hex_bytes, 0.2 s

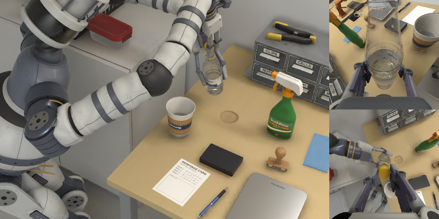R 144 897 1280, 16 93 33, 61 17 -78, 30. L 176 1065 1333, 31 72 -62, -95 25 -19, 57. Camera 1186, 1 67 74, 100 -2 0

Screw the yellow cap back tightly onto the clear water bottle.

8027FA82E800800800D507FF8078017FB8167D7998
